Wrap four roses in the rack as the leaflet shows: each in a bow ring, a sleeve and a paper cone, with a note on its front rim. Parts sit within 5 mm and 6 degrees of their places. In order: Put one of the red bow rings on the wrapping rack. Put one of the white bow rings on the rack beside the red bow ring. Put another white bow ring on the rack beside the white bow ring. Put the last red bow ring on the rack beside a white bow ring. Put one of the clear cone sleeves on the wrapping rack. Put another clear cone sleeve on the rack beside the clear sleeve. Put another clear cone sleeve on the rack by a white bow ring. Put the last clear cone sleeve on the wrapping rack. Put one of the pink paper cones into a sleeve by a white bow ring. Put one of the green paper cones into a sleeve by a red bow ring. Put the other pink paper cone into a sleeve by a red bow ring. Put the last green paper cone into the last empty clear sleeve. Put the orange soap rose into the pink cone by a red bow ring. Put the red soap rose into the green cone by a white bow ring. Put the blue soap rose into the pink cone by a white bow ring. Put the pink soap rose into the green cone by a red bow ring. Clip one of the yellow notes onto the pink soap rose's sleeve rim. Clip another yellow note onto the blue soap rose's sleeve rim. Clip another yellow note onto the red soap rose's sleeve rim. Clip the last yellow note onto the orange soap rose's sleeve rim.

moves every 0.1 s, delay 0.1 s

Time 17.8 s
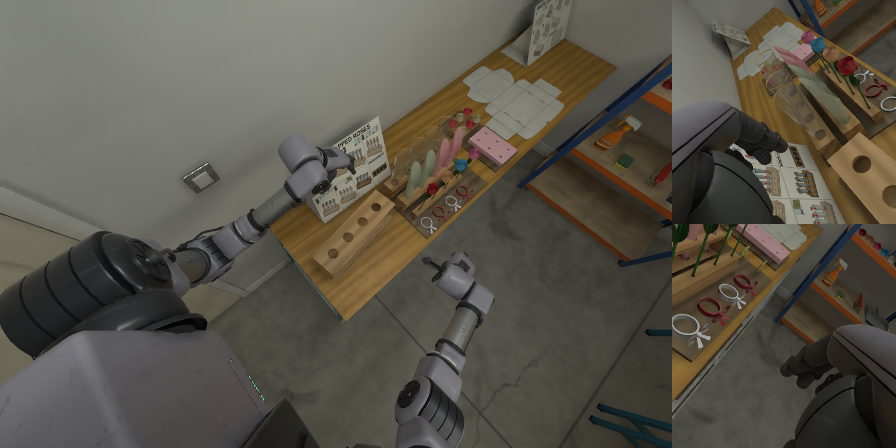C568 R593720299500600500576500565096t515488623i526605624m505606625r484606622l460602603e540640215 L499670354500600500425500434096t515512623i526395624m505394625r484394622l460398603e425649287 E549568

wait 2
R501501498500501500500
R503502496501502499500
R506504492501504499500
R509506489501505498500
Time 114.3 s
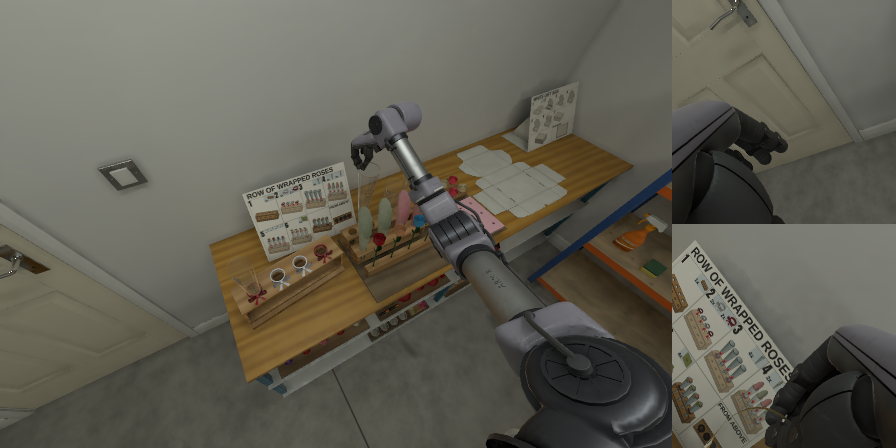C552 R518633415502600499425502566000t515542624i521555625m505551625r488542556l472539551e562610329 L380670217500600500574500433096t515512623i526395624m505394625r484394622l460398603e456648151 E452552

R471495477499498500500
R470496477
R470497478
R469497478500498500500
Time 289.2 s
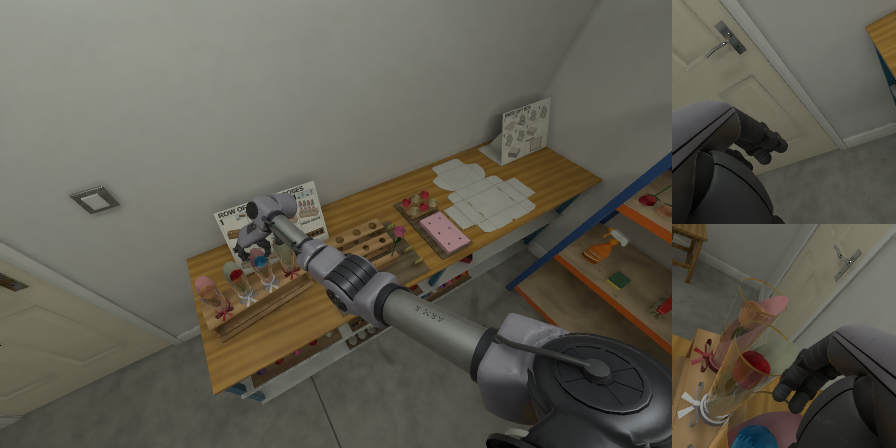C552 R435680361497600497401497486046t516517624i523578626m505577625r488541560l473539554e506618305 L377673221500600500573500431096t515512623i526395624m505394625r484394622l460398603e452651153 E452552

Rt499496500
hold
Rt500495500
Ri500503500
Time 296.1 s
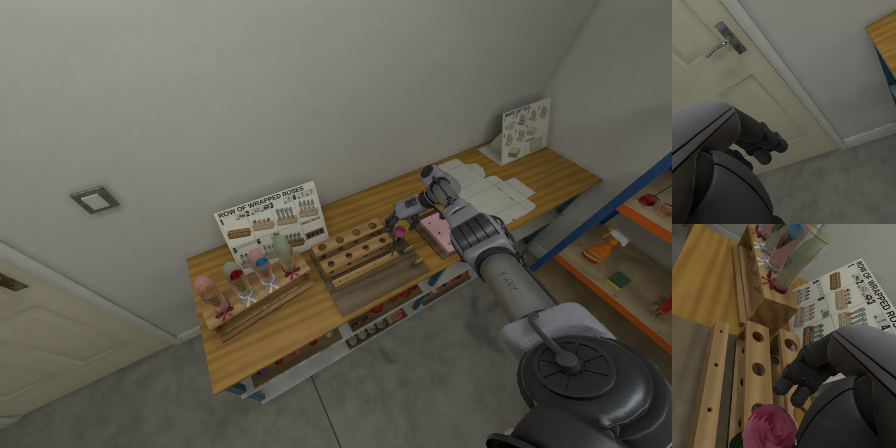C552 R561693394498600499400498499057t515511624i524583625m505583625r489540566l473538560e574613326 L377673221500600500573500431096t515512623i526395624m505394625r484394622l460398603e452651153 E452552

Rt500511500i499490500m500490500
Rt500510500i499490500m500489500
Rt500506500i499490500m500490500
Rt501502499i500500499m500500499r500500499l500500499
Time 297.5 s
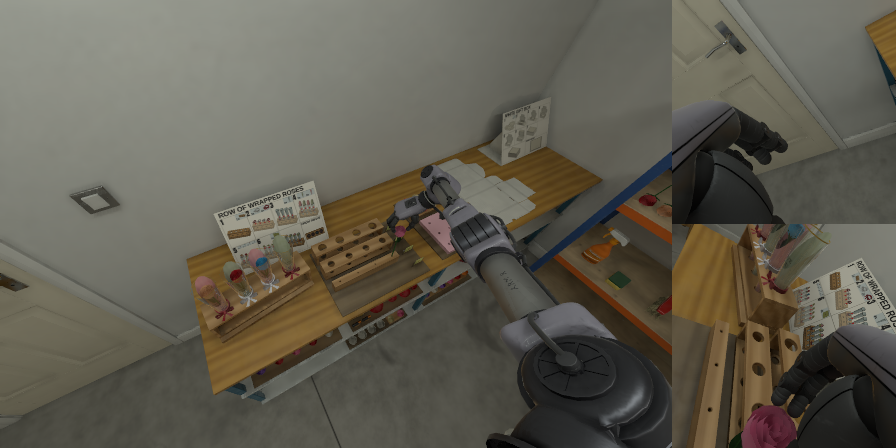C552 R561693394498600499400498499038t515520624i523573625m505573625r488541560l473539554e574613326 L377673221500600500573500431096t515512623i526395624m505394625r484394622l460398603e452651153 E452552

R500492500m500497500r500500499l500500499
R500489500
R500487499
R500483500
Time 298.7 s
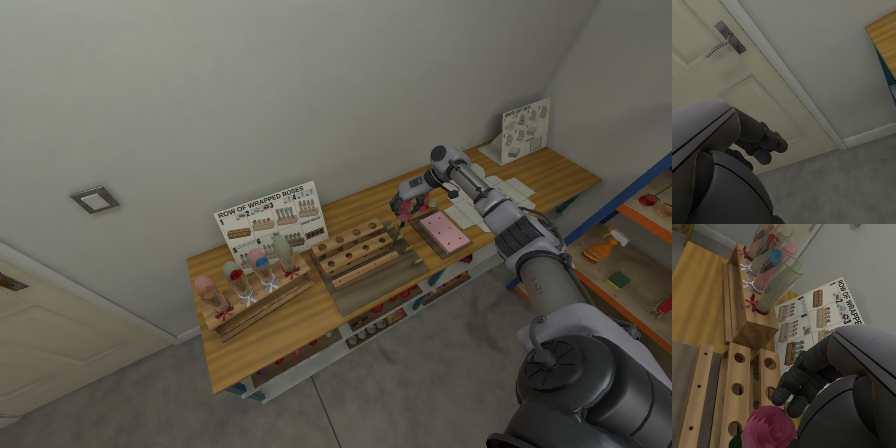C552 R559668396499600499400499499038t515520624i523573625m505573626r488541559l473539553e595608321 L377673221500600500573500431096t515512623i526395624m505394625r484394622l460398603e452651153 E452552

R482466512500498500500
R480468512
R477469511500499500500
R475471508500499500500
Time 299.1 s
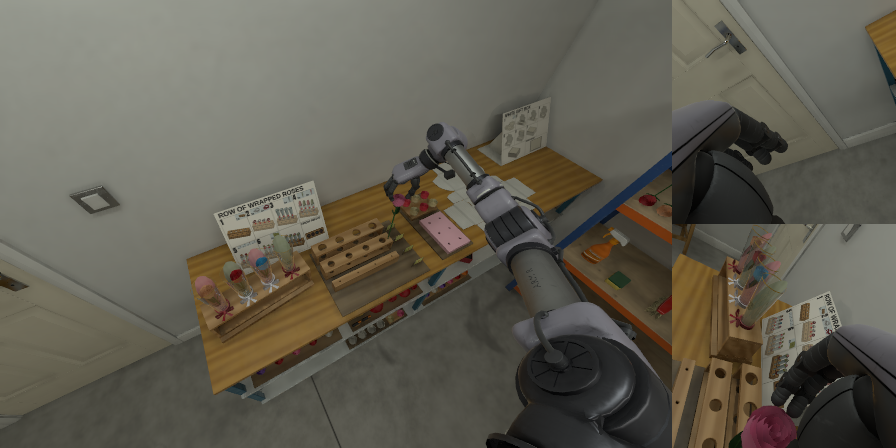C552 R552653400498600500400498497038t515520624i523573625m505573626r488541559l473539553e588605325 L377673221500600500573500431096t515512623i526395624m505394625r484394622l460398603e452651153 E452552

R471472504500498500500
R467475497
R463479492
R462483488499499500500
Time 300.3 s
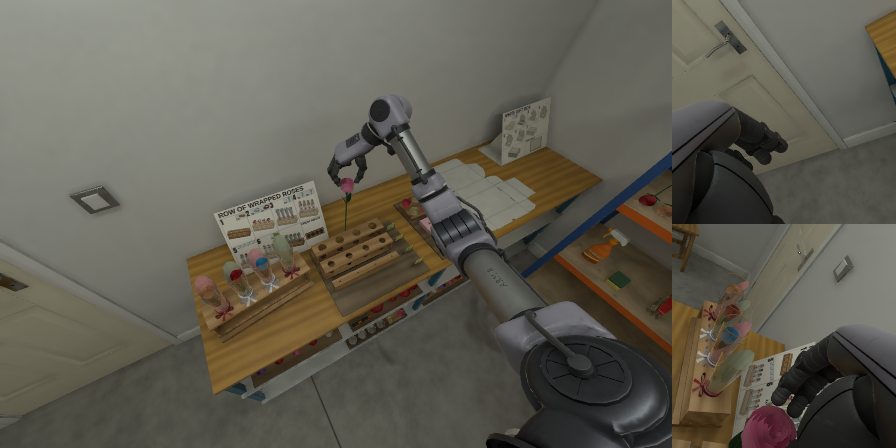C552 R506628390499600500400499492038t515520624i523573625m505573626r488541559l473539553e561612329 L377673221500600500573500431096t515512623i526395624m505394625r484394622l460398603e452651153 E452552

R459484484499499500500
R461484485
R460485485500499500500
R461487485
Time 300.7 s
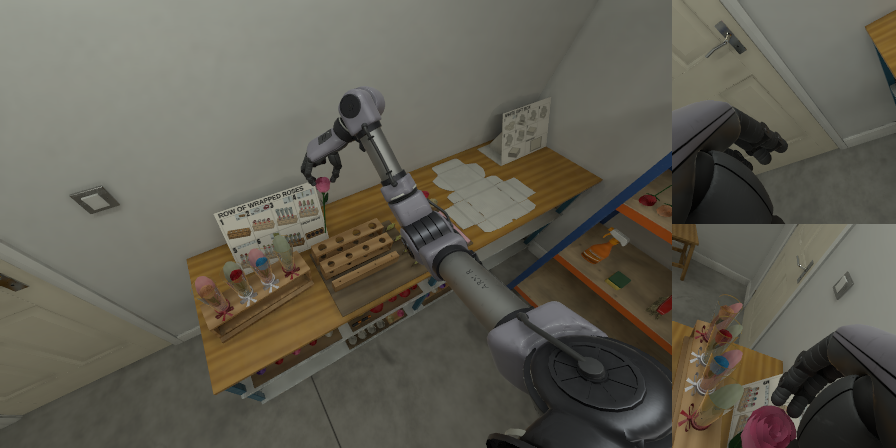C552 R486620384499600499400499490038t515520624i523573625m505573626r488541559l473539553e541612327 L377673221500600500573500431096t515512623i526395624m505394625r484394622l460398603e452651153 E452552

R459489485500498500500
R459492486
R458494487500498500500
R459497488
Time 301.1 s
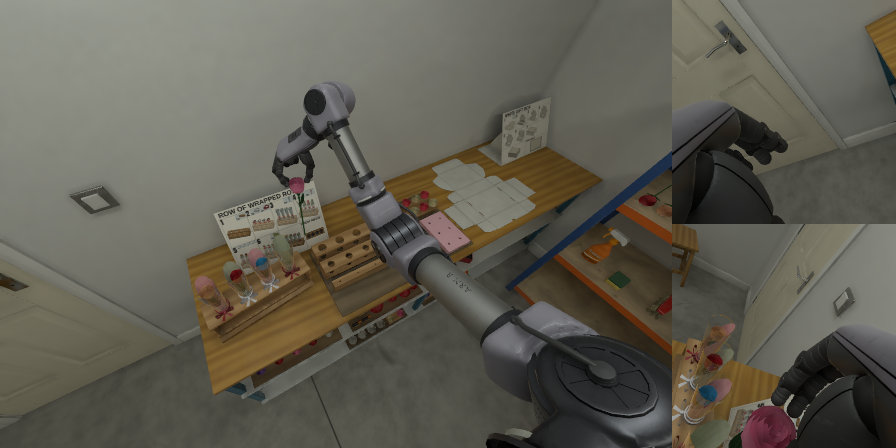C552 R471616379499600499401499489038t515520624i523573625m505573626r488541559l473539553e528609325 L377673221500600500573500431096t515512623i526395624m505394625r484394622l460398603e452651153 E452552

R464501490501498500500
R474511493
R482519496
R492521498
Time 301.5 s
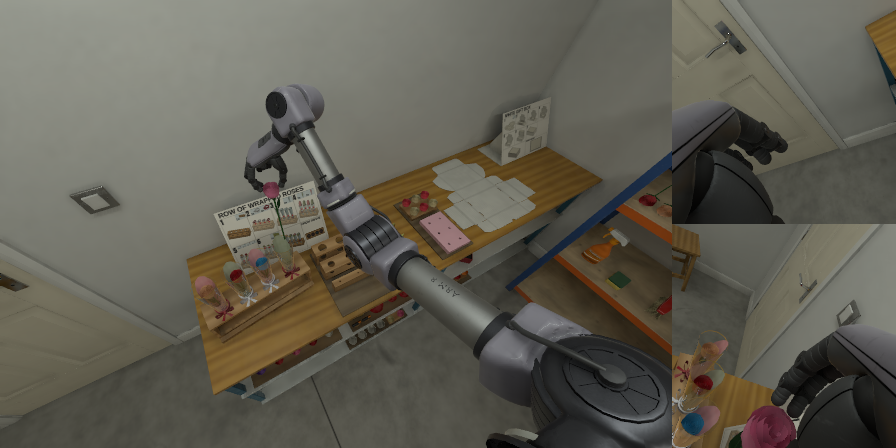C552 R456617375499600499401499486038t515520624i523573625m505573626r488541559l473539553e515606320 L377673221500600500573500431096t515512623i526395624m505394625r484394622l460398603e452651153 E452552

R498519499
R501515500
R500510500
hold
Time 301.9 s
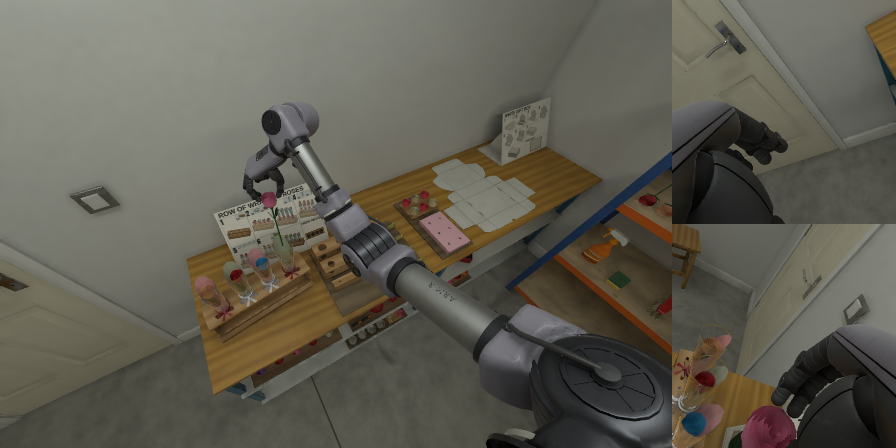C552 R454625374499600499401499486038t515520624i523573625m505573626r488541559l473539553e515610318 L377673221500600500573500431096t515512623i526395624m505394625r484394622l460398603e452651153 E452552

R500502500
hold
hold
R500503500
R500507500
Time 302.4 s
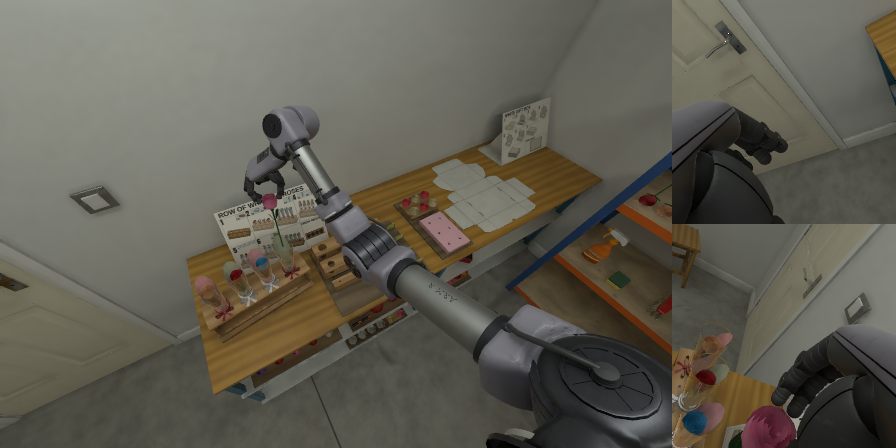C552 R454627374499600499401499486038t515520624i523573625m505573626r488541559l473539553e515610318 L377673221500600500573500431096t515512623i526395624m505394625r484394622l460398603e452651153 E452552

R500511500
R500514500
R501518500
R501522500
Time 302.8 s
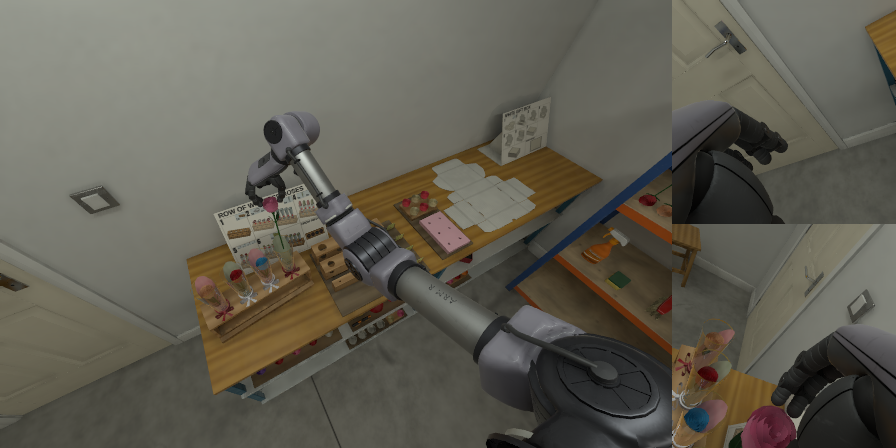C552 R454632374499600499401499486038t515520624i523573625m505573626r488541559l473539553e516613317 L377673221500600500573500431096t515512623i526395624m505394625r484394622l460398603e452651153 E452552

R500525500
R500528500
R500528500
R500529500
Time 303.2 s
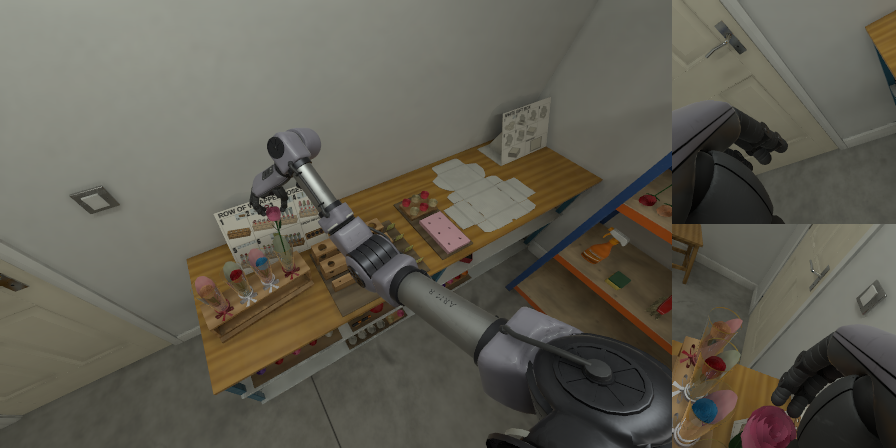C552 R454641374499600499401499486038t515520624i523573625m505573626r488541559l473539553e518616315 L377673221500600500573500431096t515512623i526395624m505394625r484394622l460398603e452651153 E452552

R500529499
R500528499
R500529500
R500529500
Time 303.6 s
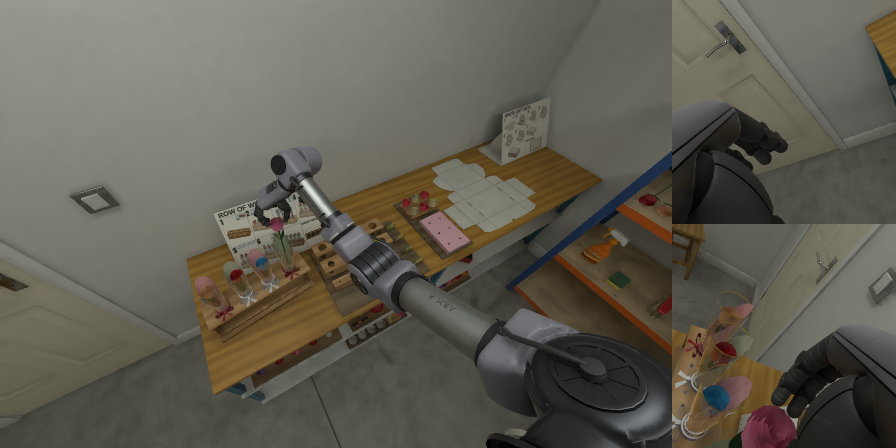C552 R454654374499600499401499486038t515520624i523573625m505573626r488541559l473539553e519620313 L377673221500600500573500431096t515512623i526395624m505394625r484394622l460398603e452651153 E452552

R500527500
R500523500
R500519500
R500515500
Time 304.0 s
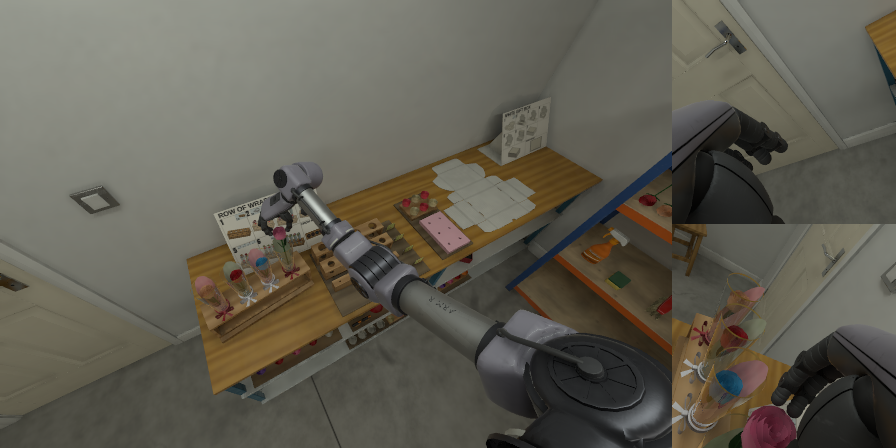C552 R454665374499600499401499486038t515520624i523573625m505573626r488541559l473539553e519621312 L377673221500600500573500431096t515512623i526395624m505394625r484394622l460398603e452651153 E452552

R500511500
R500508500
R500505500
hold
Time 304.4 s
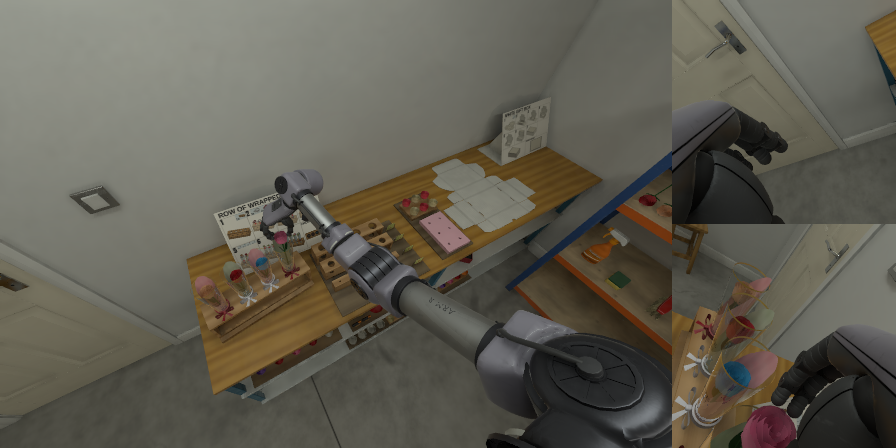C552 R454671374499600499401499486038t515520624i523573625m505573626r488541559l473539553e519622312 L377673221500600500573500431096t515512623i526395624m505394625r484394622l460398603e452651153 E452552

hold
hold
R500501500
R500503500
R500504500
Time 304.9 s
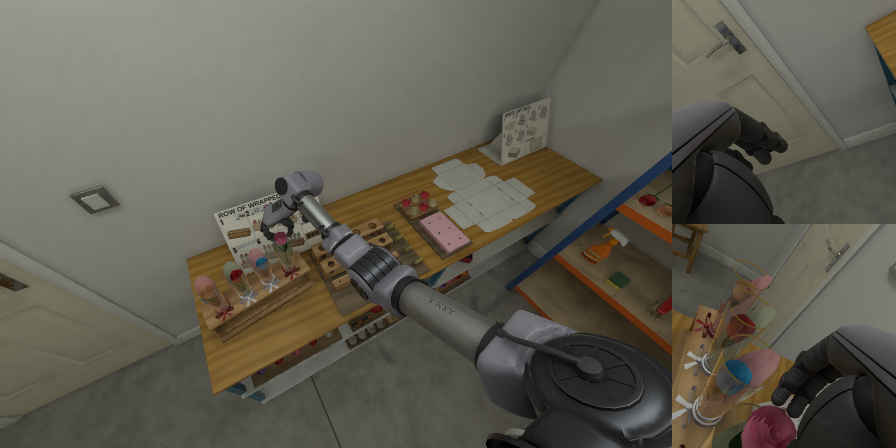C552 R454672374499600499401499486038t515520624i523573625m505573626r488541559l473539553e519622312 L377673221500600500573500431096t515512623i526395624m505394625r484394622l460398603e452651153 E452552

R500504500
R500505501
R500505501
R500505500
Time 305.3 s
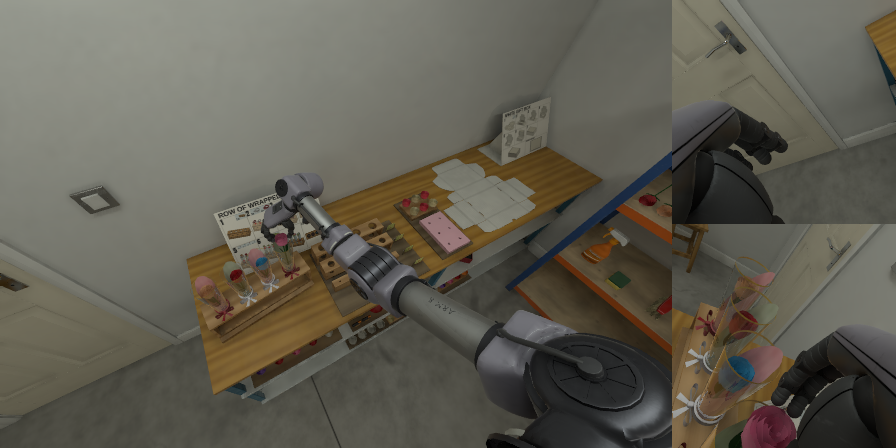C552 R454674374499600499401499486038t515520624i523573625m505573626r488541559l473539553e518621312 L377673221500600500573500431096t515512623i526395624m505394625r484394622l460398603e452651153 E452552

R500505500
R500506500
R500505500
R500505500
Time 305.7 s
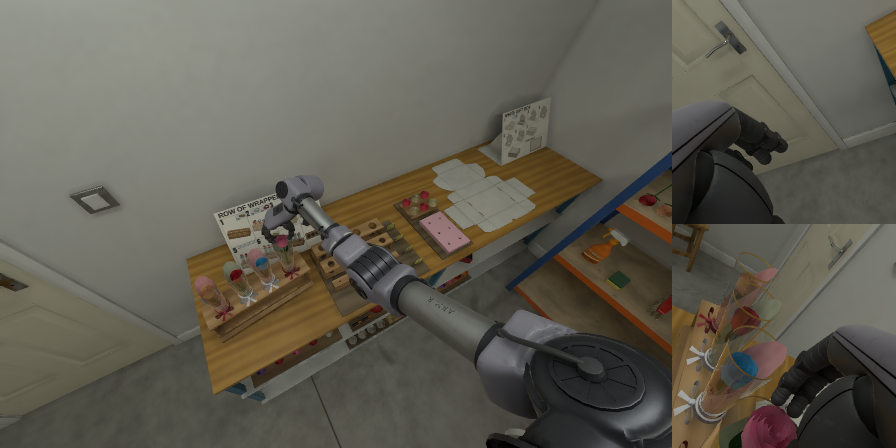C552 R454676374499600499401499486038t515520624i523573625m505573626r488541559l473539553e518621312 L377673221500600500573500431096t515512623i526395624m505394625r484394622l460398603e452651153 E452552

R500505500
R500505500
R500505500
R500505500
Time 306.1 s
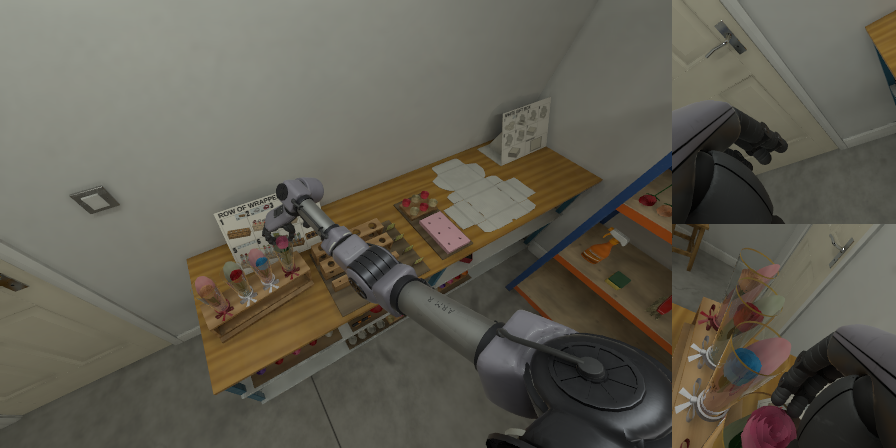C552 R454678374499600499401499486038t515520624i523573625m505573626r488541559l473539553e518621312 L377673221500600500573500431096t515512623i526395624m505394625r484394622l460398603e452651153 E452552

R499504500
R500503500
R500502500
hold
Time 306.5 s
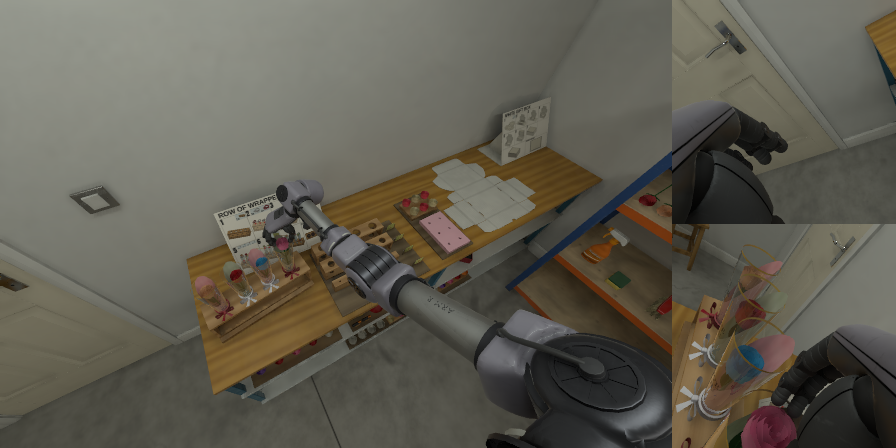C552 R454680374499600499401499486038t515520624i523573625m505573626r488541559l473539553e517620312 L377673221500600500573500431096t515512623i526395624m505394625r484394622l460398603e452651153 E452552

hold
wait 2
Rt500505499i500497499
Rt500502500i500499500m500499500
Rt500499500i500501500m500501500
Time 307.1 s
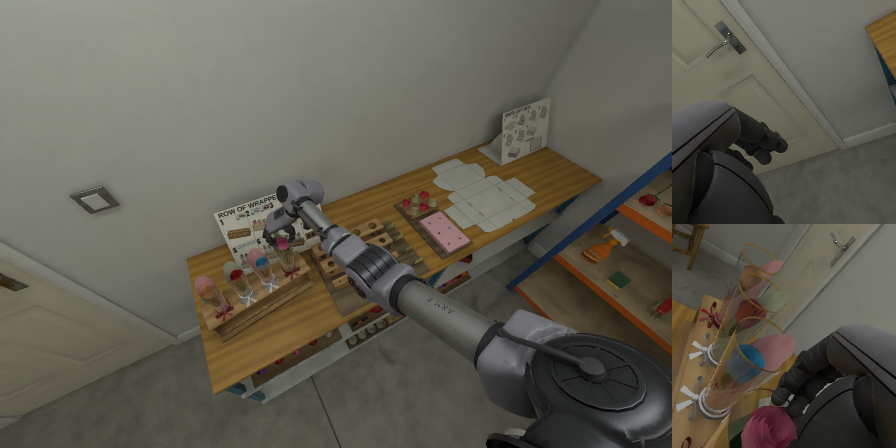C552 R454680374499600499401499486038t515520624i523573625m505572626r488541559l473539553e517620312 L377673221500600500573500431096t515512623i526395624m505394625r484394622l460398603e452651153 E452552

hold
Rt500499500i500501500m500501500
Rt500499500i500501500m500501500
Rt500497500i500503500m500503500
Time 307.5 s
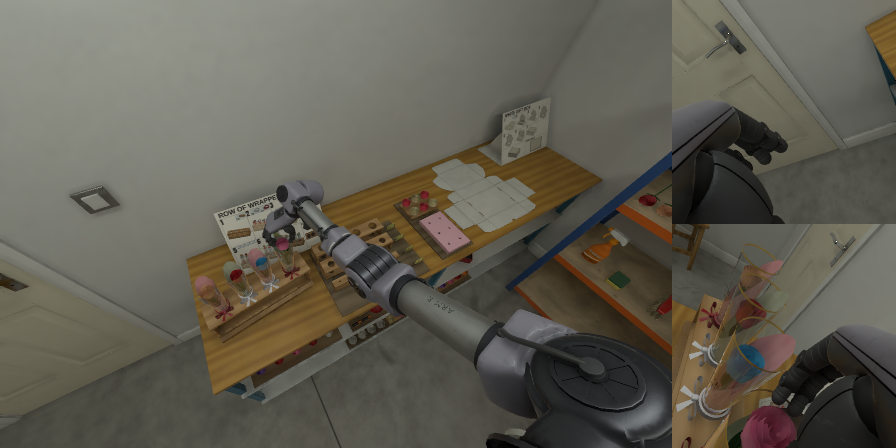C552 R454680374499600499401499486041t515518625i523574625m505574626r488541559l473539553e517620312 L377673221500600500573500431096t515512623i526395624m505394625r484394622l460398603e452651153 E452552

Ri500504500m500504500
Rr500499503l500499503
Ri500501500
Rr500499504l500499503
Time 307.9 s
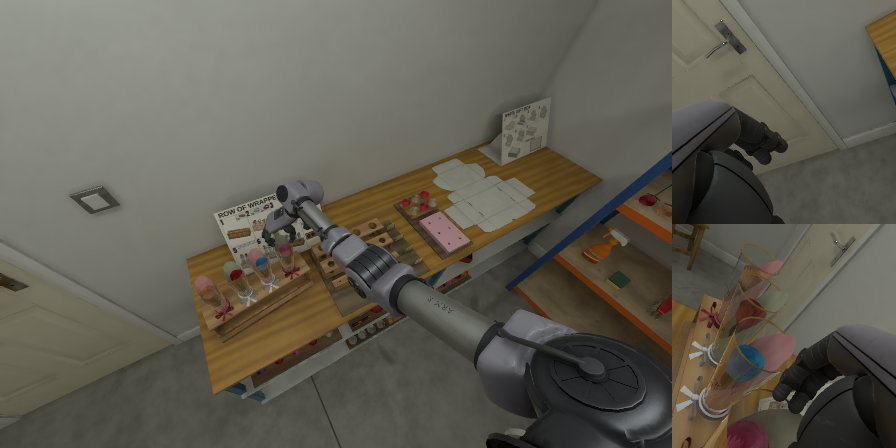C552 R454680374499600499401499486047t514516625i523578625m505578626r489540561l473538555e517620312 L377673221500600500573500431096t515512623i526395624m505394625r484394622l460398603e452651153 E452552

Rr500500503l500500503
Rr500500503
Rt501501500l500500502
hold
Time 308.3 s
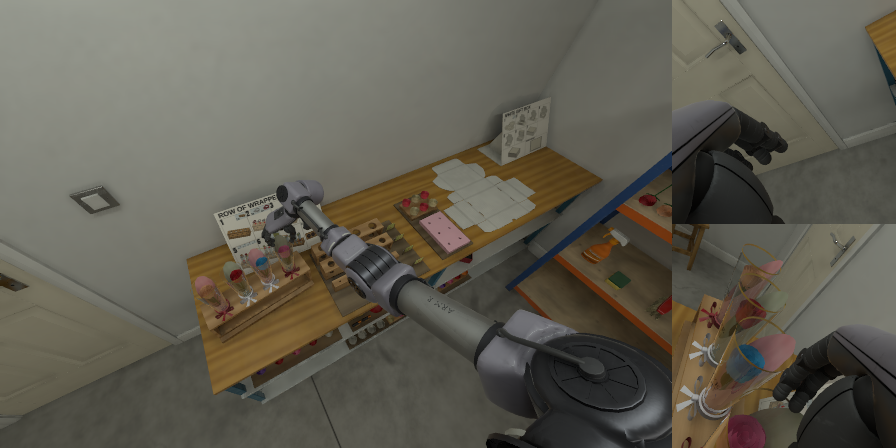C552 R454680374499600499401499486048t514515625i523578625m505578626r489540565l473538558e517620312 L377673221500600500573500431096t515512623i526395624m505394625r484394622l460398603e452651153 E452552

Rr500500501
hold
hold
R500495500t500504500i500496500m500495500
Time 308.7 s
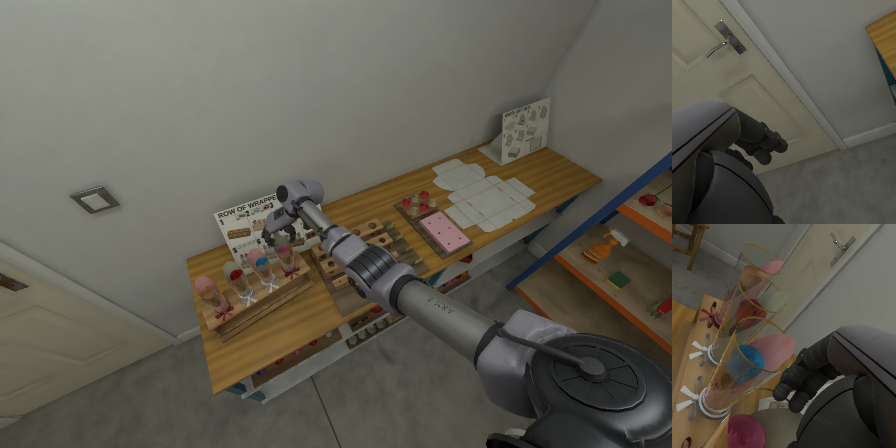C552 R454680374499600499401499486047t515516625i523578625m505578626r489540566l473538559e517620312 L377673221500600500573500431096t515512623i526395624m505394625r484394622l460398603e452651153 E452552

R500490500t500507500i499493500m500492500
R500485501t500510500i499490500
R501483501t500504500i499495500m500494499
R502481500500501500500t500504500i500495500m500495500
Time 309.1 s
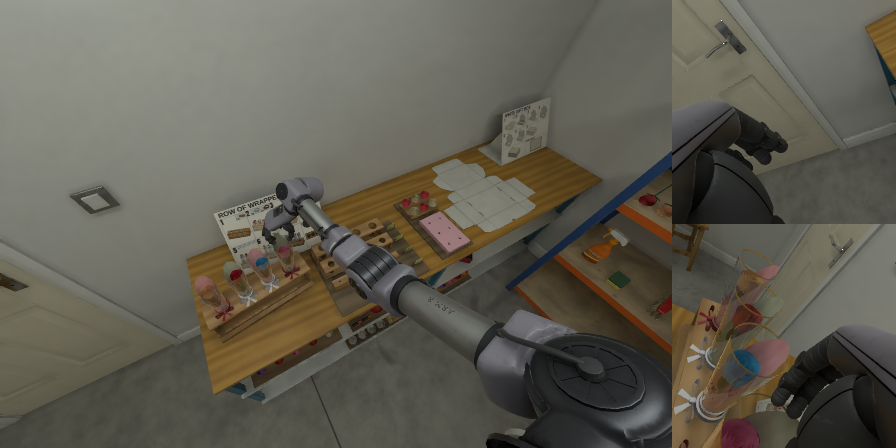C552 R454676374499600499401499486033t515523625i523571626m505571626r489540566l473538559e518621312 L377673221500600500573500431096t515512623i526395624m505394625r484394622l460398603e452651153 E452552

R505481498500502500500t500501499i500498499m500498499
R515487495500506500500t500506499i500496499m500497499r500500498l500500499
R526494493500511500500t500502500i500499500m500499500r500499500l500500501
R535501489500515500500t500502500m500499500r500500499l500501500
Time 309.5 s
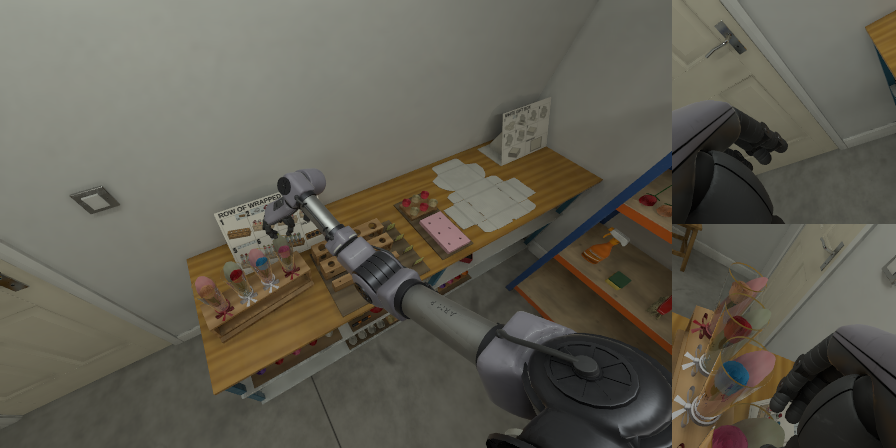C552 R458668373499600500400499493023t515528624i522565625m505566625r489540565l473538559e526630309 L377673221500600500573500431096t515512623i526395624m505394625r484394622l460398603e452651153 E452552

R538504488500516501500t500499500r500500501l500500501
R540505487500517501500
R542506487500518500500
R542506487500518500500
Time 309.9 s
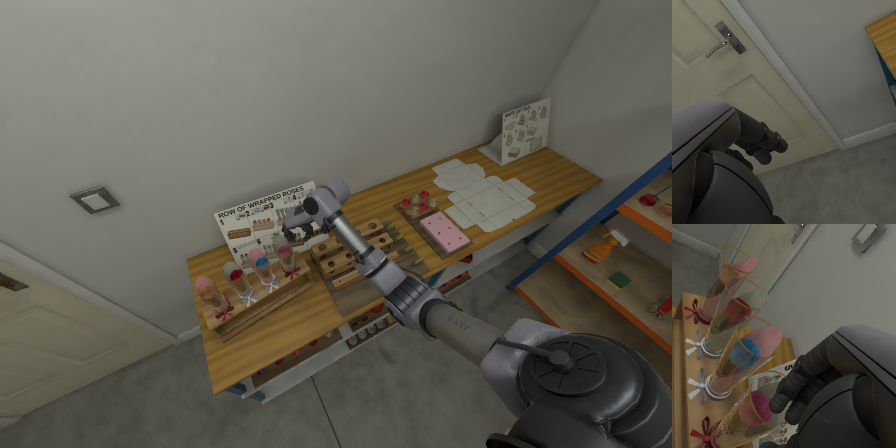C552 R472669368498600501401498514023t515528624i522566625m505566625r489540566l473538560e542640303 L377673221500600500573500431096t515512623i526395624m505394625r484394622l460398603e452651153 E452552

R542505487500518501500
R541505488500517501500
R541506488499517500500
R542508487499518500500
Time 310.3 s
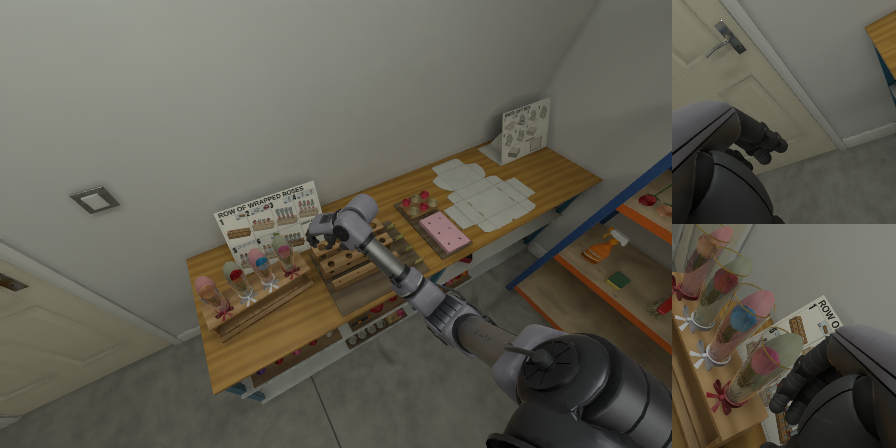C552 R490671362498600502408497539023t515528624i522566625m505566625r489540566l473538560e564646295 L377673221500600500573500431096t515512623i526395624m505394625r484394622l460398603e452651153 E452552

R542510486500518500500
R542513486500518500500
R541515487500517500500
R542517488500517500500
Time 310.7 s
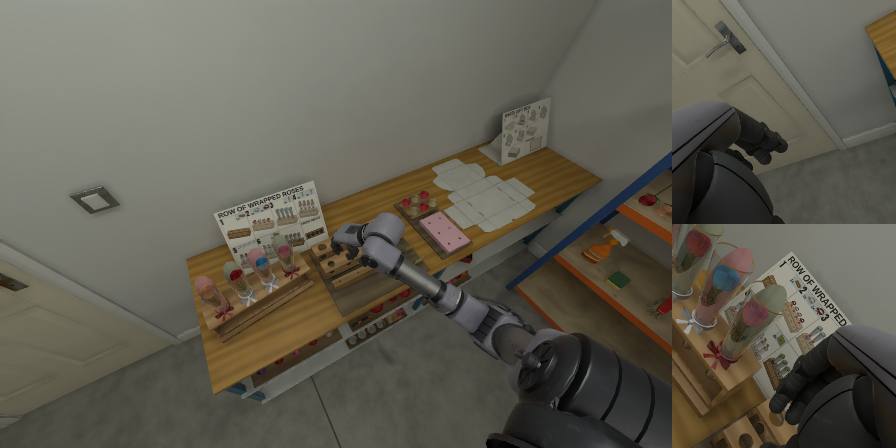C552 R508675356498600503422497562023t515528624i522566625m505566625r489540566l473538560e587644287 L377673221500600500573500431096t515512623i526395624m505394625r484394622l460398603e452651153 E452552

R543519487500518501500
R542520486501518501500
R541522487501518500500
R540523487500518500500
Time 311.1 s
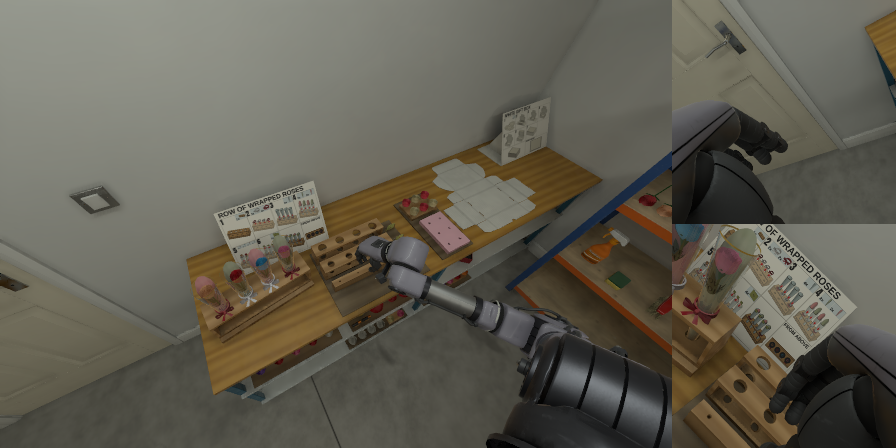C552 R528684350498600504443496582023t515528624i522566625m505566625r489540566l473538560e610635277 L377673221500600500573500431096t515512623i526395624m505394625r484394622l460398603e452651153 E452552

R540523487500518500500
R542524487500518500500
R541524487500518500500
R541523488500517500500
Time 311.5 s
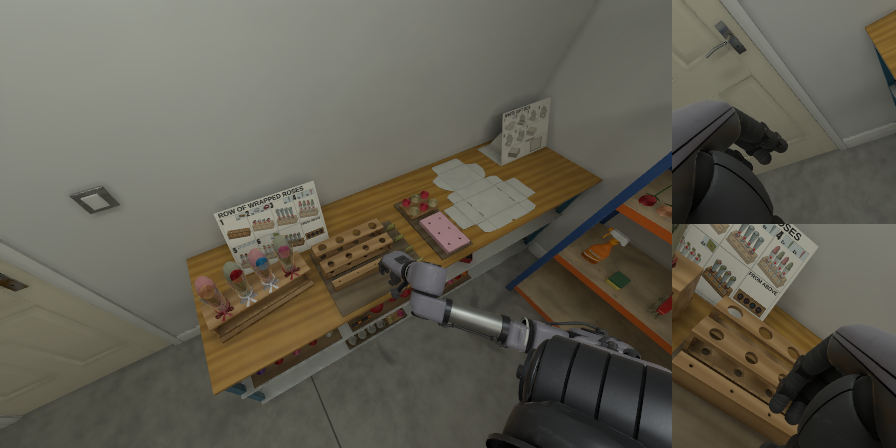C552 R545694344499600505467495594023t515528624i522566625m505566625r489540566l473538560e619629269 L377673221500600500573500431096t515512623i526395624m505394625r484394622l460398603e452651153 E452552

R541523487501517500500
R542523487501518500500
R542523487500518500500
R541523488500518500500
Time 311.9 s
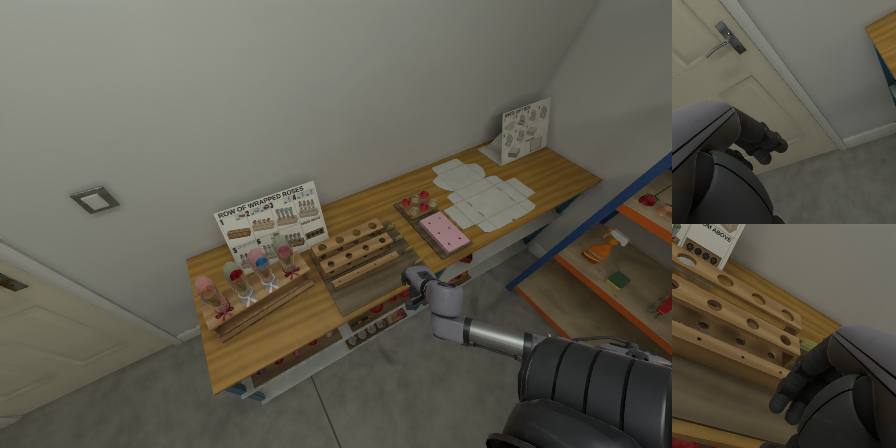C552 R561703338500600505490495599023t515528624i522566625m505566625r489540566l473538560e623626263 L377673221500600500573500431096t515512623i526395624m505394625r484394622l460398603e452651153 E452552

R540524488501518500500
R538523488501517500500
R534519490500514500500
R529515493500512500500
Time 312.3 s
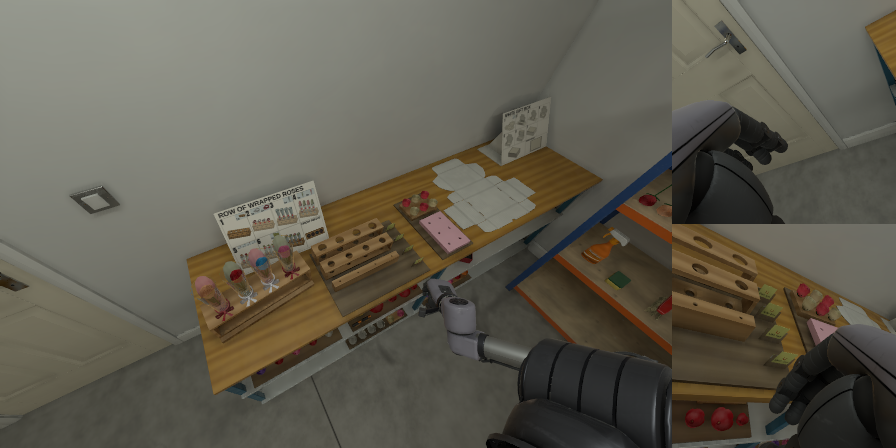C552 R578713333501600506516494599023t515528624i522566625m505566625r489540566l473538560e624624256 L377673221500600500573500431096t515512623i526395624m505394625r484394622l460398603e452651153 E452552

R525513493500510500500
R518510494500508500500
R511506497500505500500
R505503499
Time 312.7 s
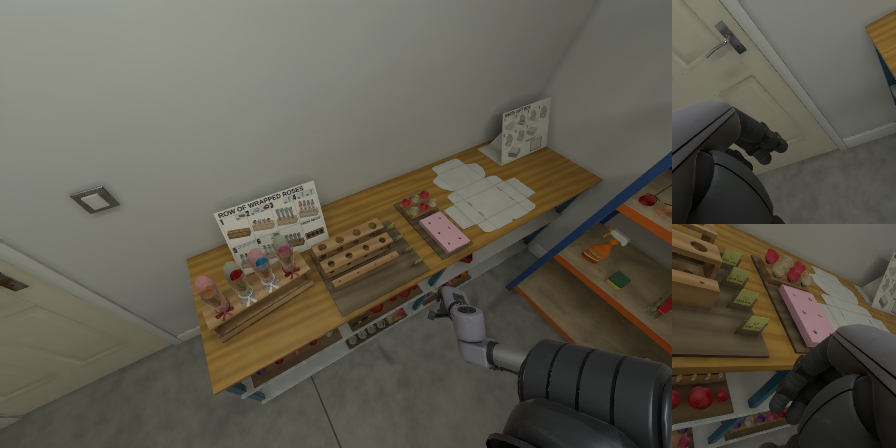C552 R589718330501600506530494595023t515528624i522566625m505566625r489540566l473538560e625624254 L377673221500600500573500431096t515512623i526395624m505394625r484394622l460398603e452651153 E452552

hold
hold
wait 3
B499499502
B497494507
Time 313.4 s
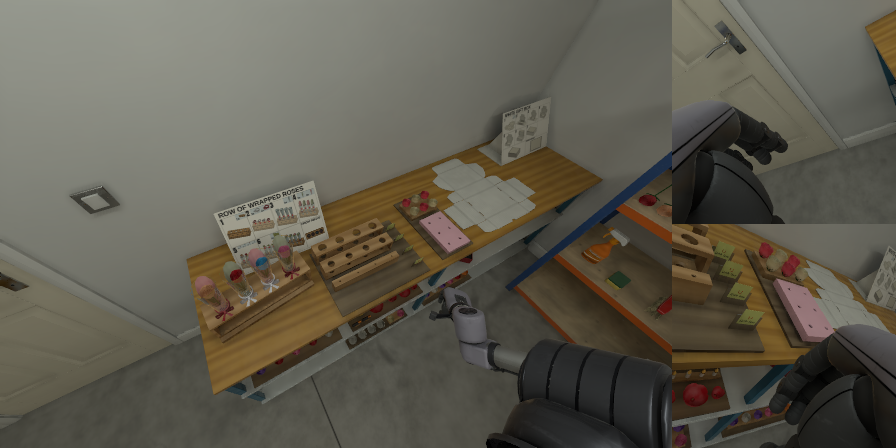C552 R590719329502600506532494595023t515528624i522566625m505566625r489540566l473538560e625624254 L377673221500600500573500431096t515512623i526395624m505394625r484394622l460398603e452651153 E452552

B493486514
B489478522
B485470530
B482464536
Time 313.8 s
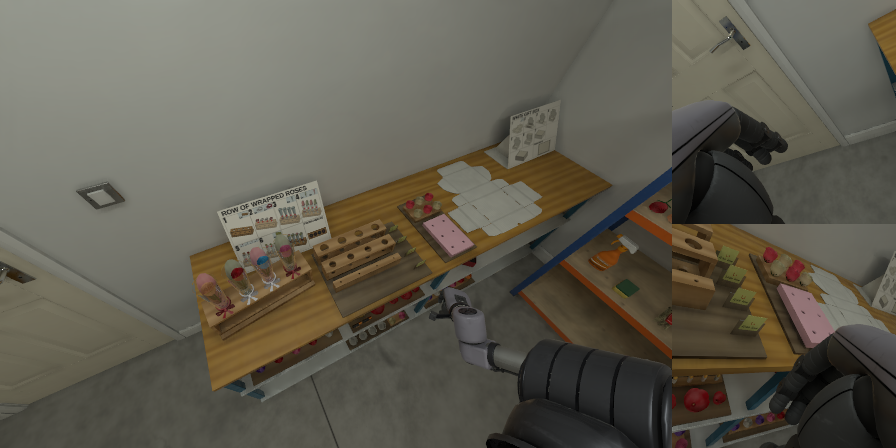C552 R596719329501600506529494595023t515528624i522566625m505566625r489540566l473538560e633624254 L386672215500600500575500434096t515512623i526395624m505394625r484394622l460398603e463650149 E452552

B479457542
B476452548
B474446554
B472442558
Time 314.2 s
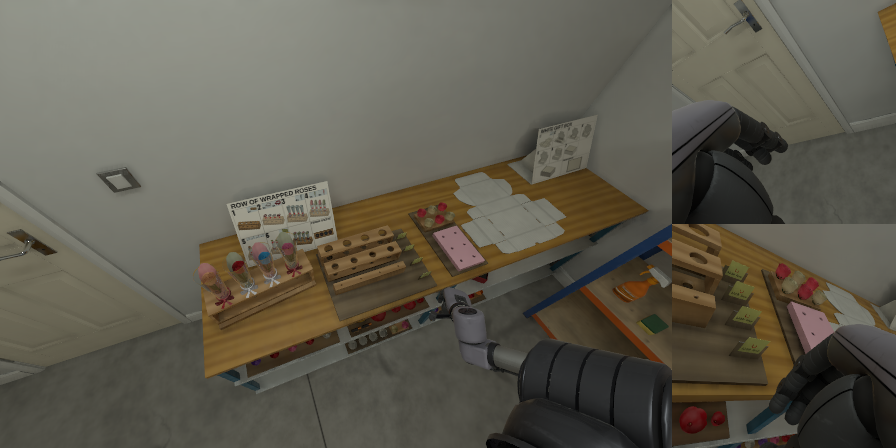C552 R592721330501600506528494596023t515528624i522566625m505566625r489540566l473538560e630626255 L384674213500600500575500434096t515512623i526395624m505394625r484394622l460398603e461652148 E452552

B472440560
B471437563
B470435565
B470436564
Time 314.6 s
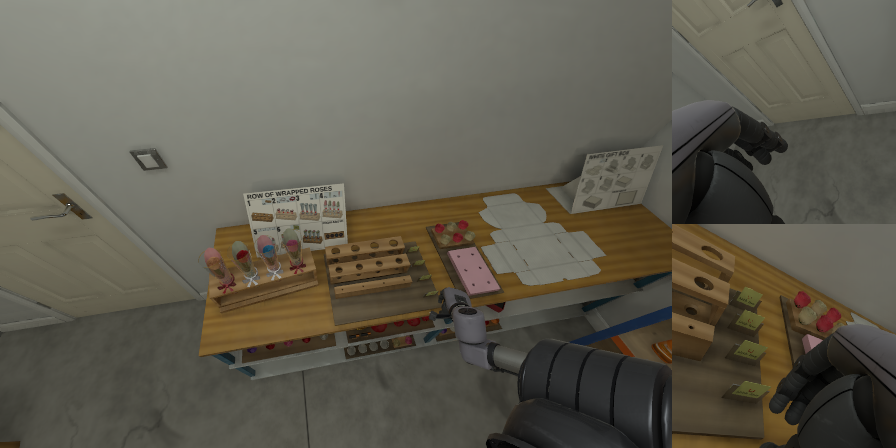C552 R593718338501600506525494597023t515528624i522566625m505566625r489540566l473538560e636623268 L390672213500600500578500437096t515512623i526395624m505394625r484394622l460398603e474650151 E452552

B470435564
B471437562
B472440559
B473444557
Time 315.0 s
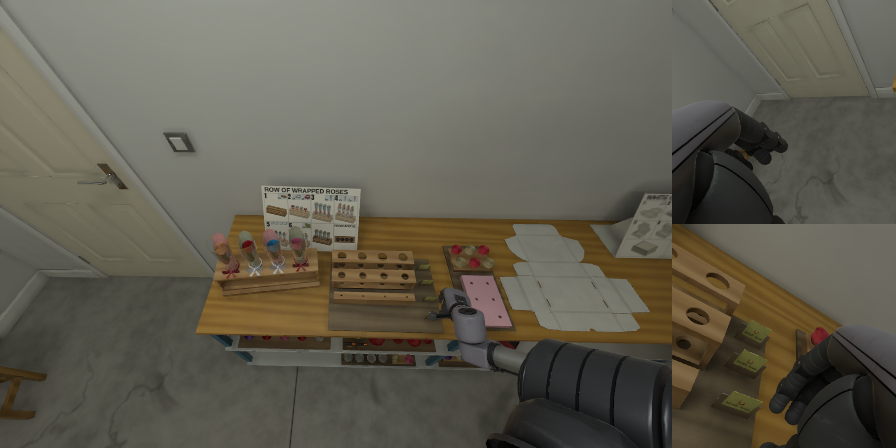C552 R591719333502600506526494596023t515528624i522566625m505566625r489540566l473538560e630624260 L386673211500600500577500436096t515512623i526395624m505394625r484394622l460398603e465651148 E452552

B475449551
B477453547
B480459541
B484466534
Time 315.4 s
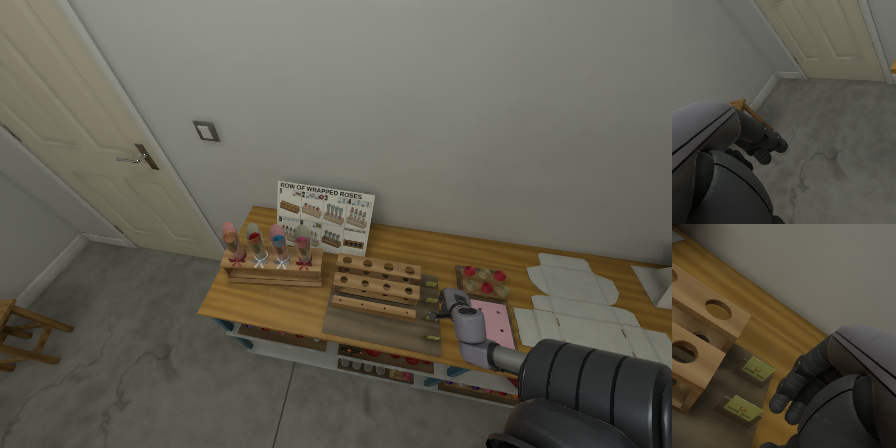C551 R593718337502600506527494596023t515528624i522566625m505566625r489540566l473538560e632623263 L387672217500600500576500436096t515512623i526395624m505394625r484394622l460398603e465650153 E452552

B487473528
B490481520
B493488513
hold
